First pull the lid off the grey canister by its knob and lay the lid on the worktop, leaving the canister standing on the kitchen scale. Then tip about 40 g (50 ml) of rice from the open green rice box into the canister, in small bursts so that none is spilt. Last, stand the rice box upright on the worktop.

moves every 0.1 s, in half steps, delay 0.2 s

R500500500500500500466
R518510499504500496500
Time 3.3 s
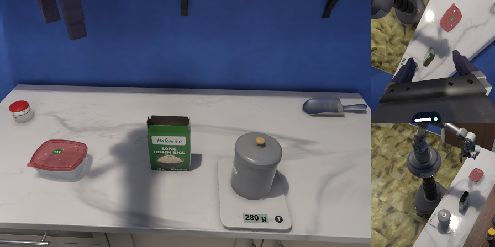C540 R446549372500600500432500573094e447469290

R548528495510500490500
R578546491516498485500
R599560484522498479500
R608566485523498478500
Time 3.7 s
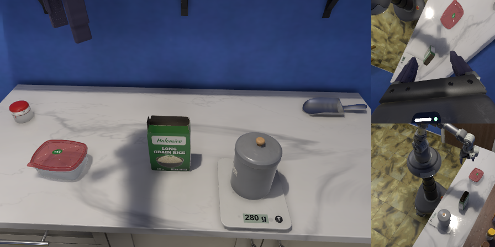C540 R451552372503600503432500573071e447469289

R613566485524498476500
R613566485523498475500
R615568483524498473500
R613568482524498473500
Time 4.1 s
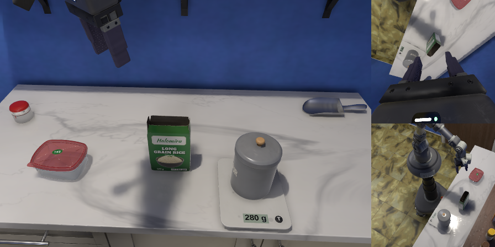C540 R468563369515598516431499572060e449468286

R618570480526498475500
R613566485524498476500
R603564486523498478500
R588558490522498479500
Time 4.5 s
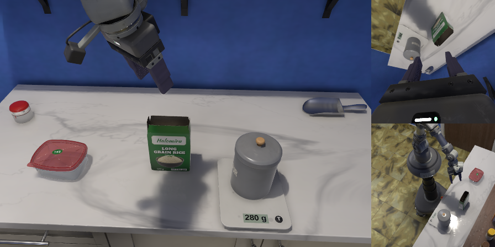C540 R488575366529591529430499572060e451468286

R569548491517498483500
R552542491511498489500
R543530492509498492500e393546602
R543520492509498489500e391556603
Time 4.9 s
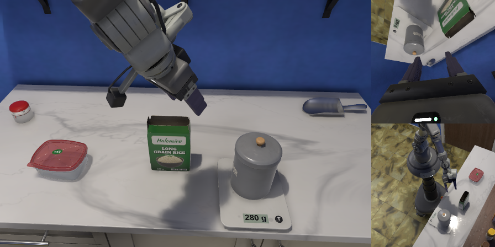C540 R503585365538584539429499571060e451470295

R545516495510500487500
R564526494514500483500
R588544490519500479500
R609554489523498475500
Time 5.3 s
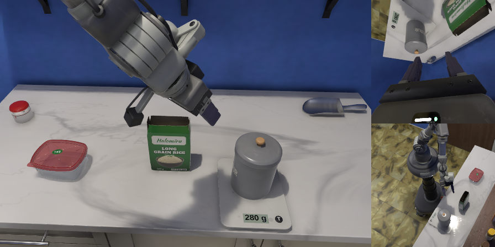C540 R510589363541580544429499570060e436478311

R618560489523498472500e529660650
R610556487523498475500e552650622
R594552487519498479500e560630593
R562538490514500486500
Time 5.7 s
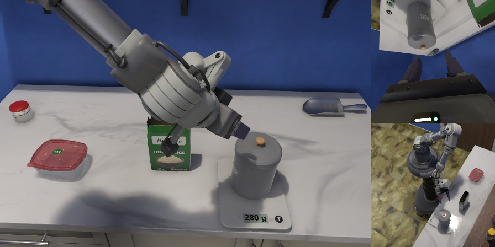C540 R527598362551568553428499570060e433499335

hold
R511508497503500497500
hold
hold
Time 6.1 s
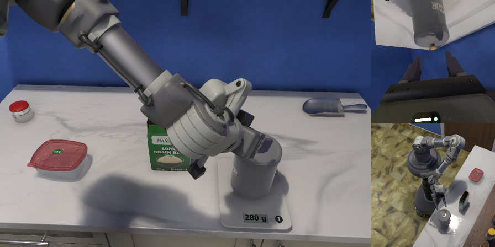C540 R537604360555560558428500569060e441516347

R511514511
R522526523
R533538537
R539540540e528546520
R535540539
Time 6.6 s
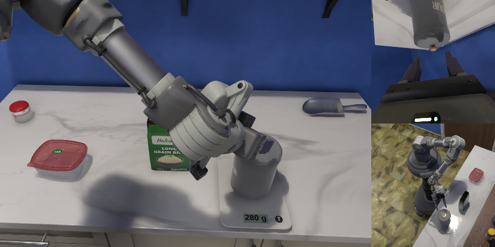C540 R538606362555560558428500569060e443518348

R529536530
R520526520
hold
hold
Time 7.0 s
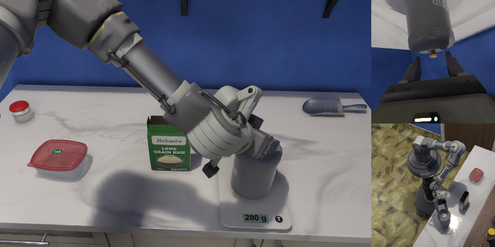C540 R544612368555560558428500569060e447525351

hold
hold
R500500500500500500460
R500498500500500500460
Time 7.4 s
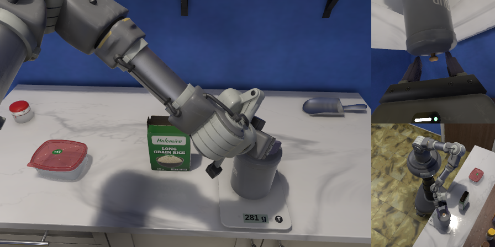C540 R546614370555560558428500569060e448527351

R500498500500500500460
hold
R500500500500500500460
R500500500500500500465
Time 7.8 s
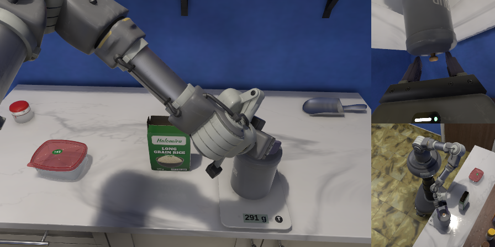C540 R546614370555560558428500569056e448527351

hold
hold
R499490499
R499474496
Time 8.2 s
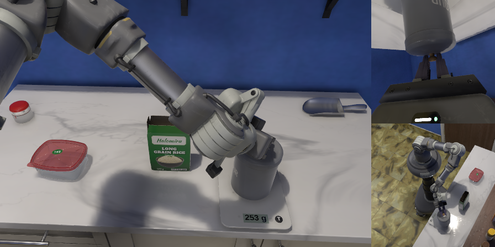C540 R546614370555560558428500569019e449527351

R499456496
R500442497e490454481
R501446499
hold
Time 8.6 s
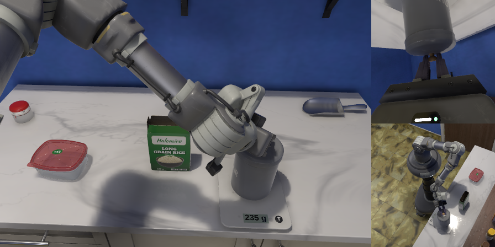C540 R546611369555560558428500569019e448524350

hold
R500496500
R500498500
hold
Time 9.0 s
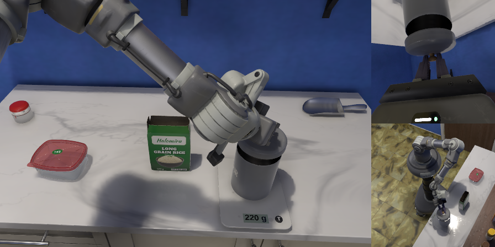C540 R546604369555560558428500569019e447518348

R494498500
R466500497500506500500
R432502493500514500500
R398506490500520500500e384494487
R380506486500524500500e359498478
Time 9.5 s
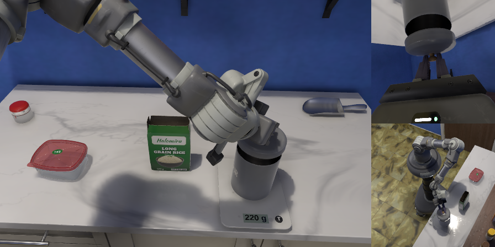C540 R545604369556560558428500570019e446518348

R374508483500526500500
R370510481499526499500
R369512480499526499500
R369516480500526500500
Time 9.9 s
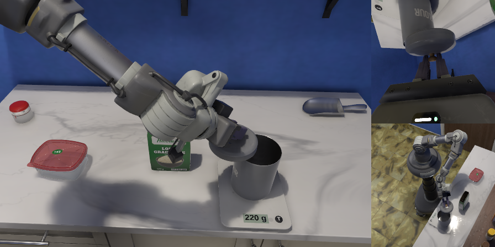C540 R527605367562560550437500578019e425517345

R372522480500526500500
R376532481500524500500
R381546481499522499500
R389562480500520500500
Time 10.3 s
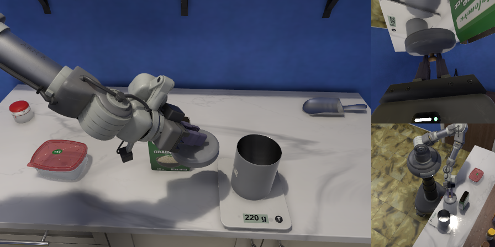C540 R505608364569560541449500586019e400518335

R405584486500516500500
R425604492500512500500
R448620495
R462626492
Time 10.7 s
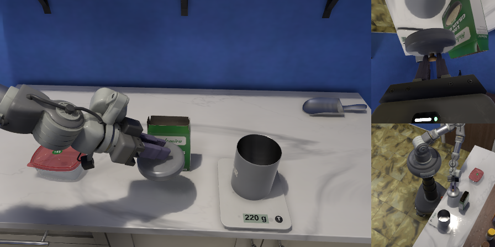C540 R486617361574559532460500592019e380529323

R475616491
R482600493
R489576497
R493552498
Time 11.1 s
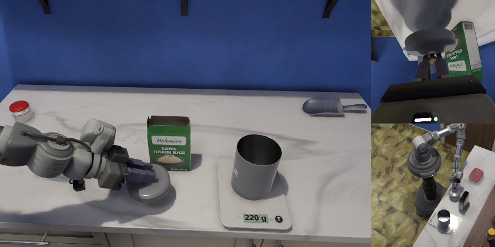C540 R479637360575559530463500593019e373549321

R496528499
R497512500
hold
hold
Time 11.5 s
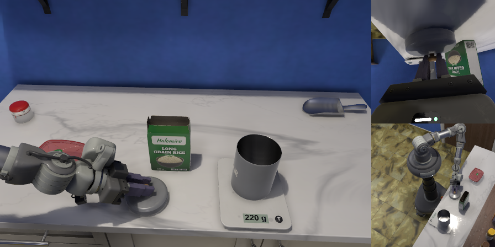C540 R477648360575559530463500593019e372559320

hold
R501500499500500500540
R501500499500500500540
R501498499500500500540
R500498500500500500540
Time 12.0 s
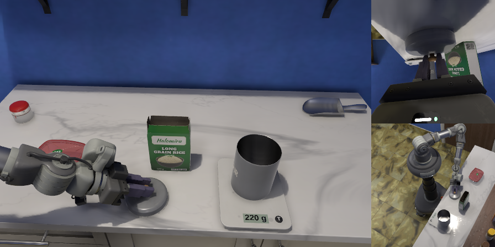C540 R477648360574560530463500593019e372559320

R500498500500500500540
R500500500500500500535
hold
hold
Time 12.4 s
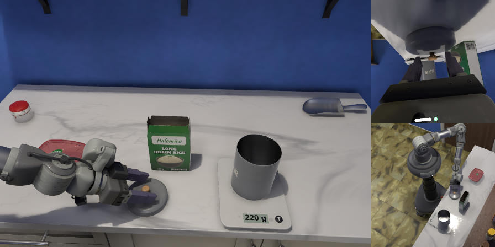C540 R477648360574560530463500593061e372559320

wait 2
R499494501
R492472500500502500500
R482446504500504500500
R474424522500512500500
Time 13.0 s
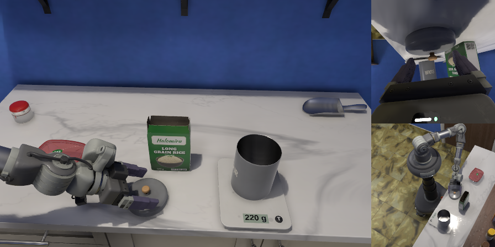C540 R477648360574560530463500593094e372559320

R471416545501522499500
R471420567500532497500e496458490
R473426582500538497500
R479428593500540497500
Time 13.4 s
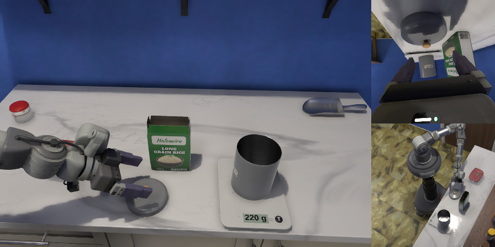C540 R474638363576560526468500595094e370550318

R483430600501540496500
R482436593501536496500
R483446575500530497500
R489464547500520497500
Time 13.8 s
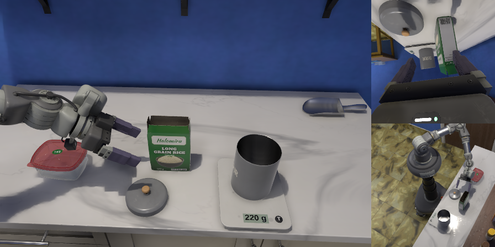C540 R470626378581559508490500599094e373547321

R494482523
R498494507
hold
hold
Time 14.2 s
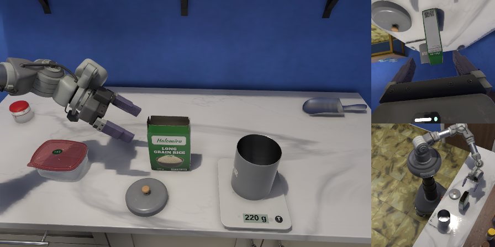C540 R468619388582557497504500600094e377548326

R524518502
R549536502
R575554502
R585558501
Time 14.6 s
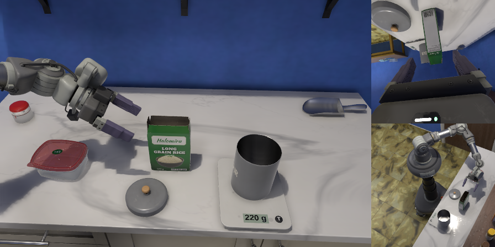C540 R468619388582557497504500600094e378548327

R582556501
R574548501
R549532502
hold
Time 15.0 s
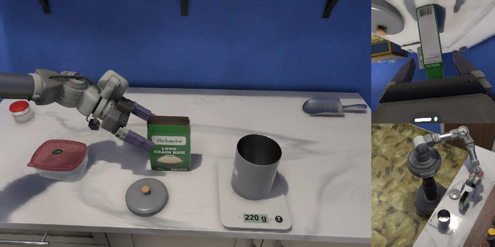C540 R481628388582557496504501600094e385555334

hold
hold
R501500499500500500460
R500500500500500500460
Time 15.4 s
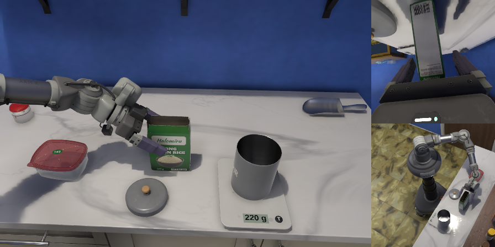C540 R487632389582557497504500600094e388558337

R500498500500500500460
hold
R500498500500500500463
hold
hold
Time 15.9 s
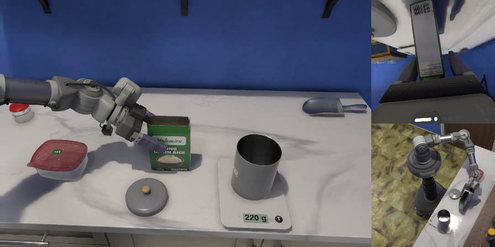C540 R487632389582557497504500600064e388557337

hold
hold
hold
R501496499
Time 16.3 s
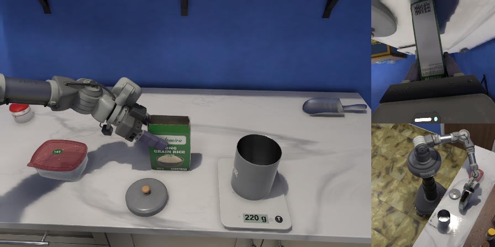C540 R487632389582557497504500600051e388557337

R500472500
R500444500
R500418500
R500410500
R501432501
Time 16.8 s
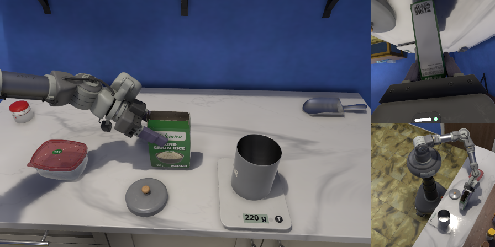C540 R487627389582557497504500600051e388555337

R500462500500500500500
hold
hold
hold
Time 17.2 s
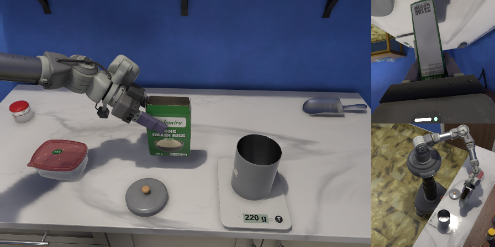C540 R487617389582557497504500600051e387546335

R511496494503502511496
R526492489507506524500
R541488485511512540500
R550484482513514551500
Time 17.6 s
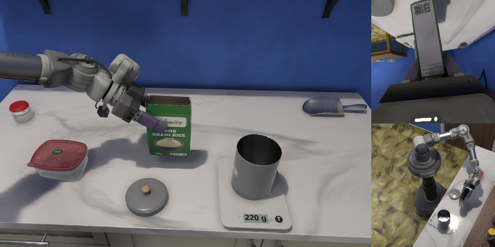C540 R488617389580560497504500600051e388545335

R554480484515516555500
R555476482516516557500
R557474481516516557500
R557474481516514557500
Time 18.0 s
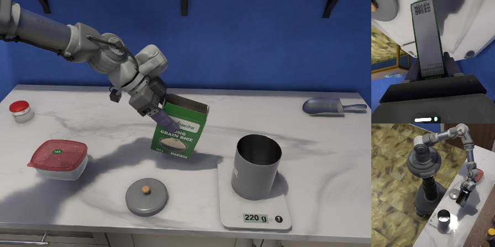C540 R496615386560580496513495599051e405524340

R560474481516516557500
R560472481516516557500
R558470482516516557500
R555470482516516557500
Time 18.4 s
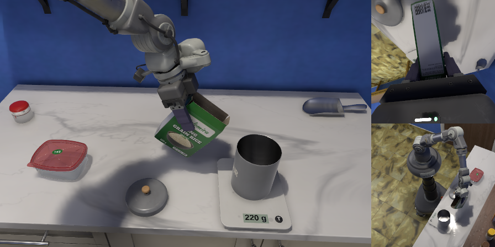C540 R505611383530595500524493597051e433505340

R554468484516516557500
R554468484516516557500
R554466484516514557500e623516472
R554466484518514558500
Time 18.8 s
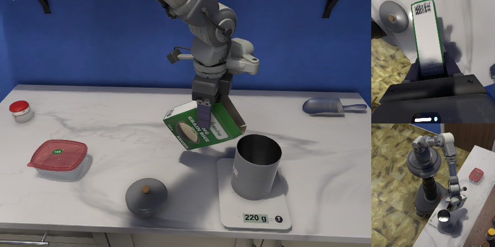C540 R514606380498600507535494593051e459498334

R551468484518512558500
R547470485520510558500
R541474485523506555500
R533478485523504553500
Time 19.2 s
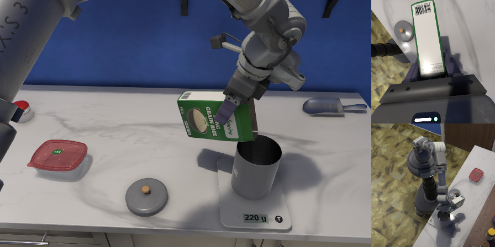C540 R523600377467593518543498590051e479501329

R524482485521502544500
R517486486518500536500
R510490490511500523500
hold
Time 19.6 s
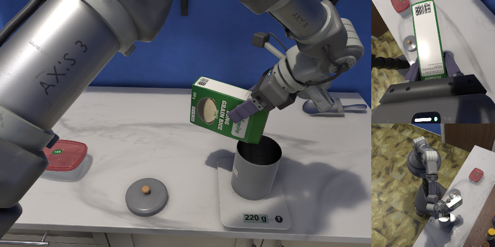C540 R529597375443577529545500589051e496509324

hold
hold
R500500500501500501500
hold
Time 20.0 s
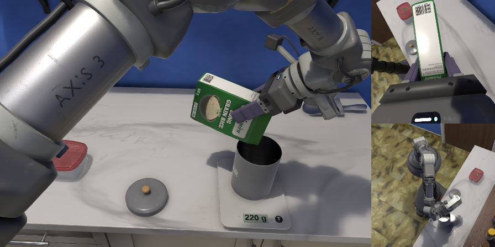C540 R530596374438571532545500589051e501512321

hold
hold
hold
R499498499
